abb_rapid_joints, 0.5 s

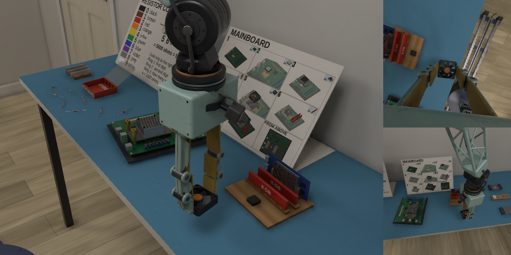R joints 57 49 104 0 27 25, 456 -647 121, 0 -1 -100, -99 -15 0, 58. Torso joints 232. Camera 75 -1125 632, 52 68 -51, 79 -61 0
MoveAbsJ [56.6,48.6,104.1,-0.3,27.1,24.9], vmax, fine, tool0;
g_MoveTo 58.4;
Set_torso [232.2];

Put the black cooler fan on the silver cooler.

MoveAbsJ [52.0,45.8,110.4,-0.2,24.0,34.8], vmax, fine, tool0;
g_MoveTo 49.0;
